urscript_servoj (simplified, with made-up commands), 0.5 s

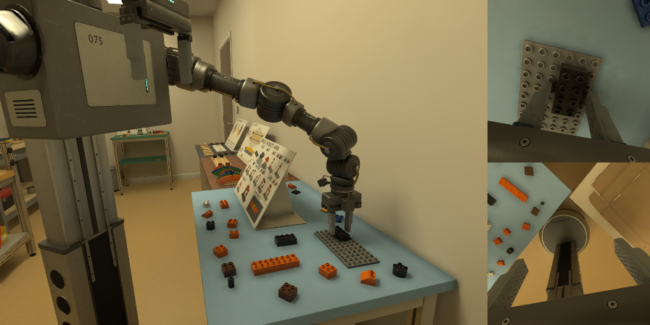R joints 142 21 -109 131 -58 37 -158, 363 -132 487, 0 0 -100, 0 -100 0, 110. L joints 73 12 -125 31 -53 21 -113, 641 301 33, 1 0 -100, 82 57 0, 44. Torso joints 923. Camera 657 -508 439, -38 90 -23, 93 38 -3
right: servoj([2.4741, 0.3679, -1.9013, 2.2827, -1.0058, 0.6418, -2.7518])
right: rq_move(0)
left: servoj([1.2752, 0.2011, -2.1869, 0.5485, -0.9240, 0.3703, -1.9689])
left: rq_move(154)
set_torso([0.923])

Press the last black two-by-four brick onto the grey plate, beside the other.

right: servoj([2.4742, 0.3684, -1.9012, 2.2838, -1.0055, 0.6412, -2.7511])
left: servoj([1.4033, 0.4171, -1.9897, 1.1360, -1.0657, 0.0553, -1.7877])
left: rq_move(61)
